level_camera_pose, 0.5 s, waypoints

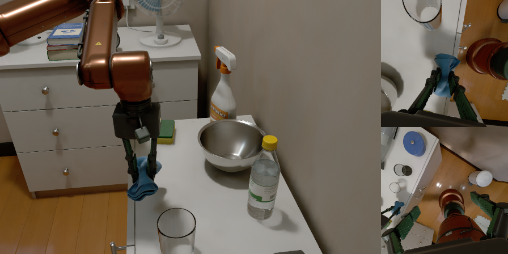R -306 255 257, 0 100 0, -61 0 -79, 138. L -112 565 649, 0 100 0, -100 0 2, 25. Camera 656, 0 55 83, 100 0 0
R424564314500600500439500421138 L472641412500600500400500502025

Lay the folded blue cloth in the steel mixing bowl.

L478634419500600500401500489023
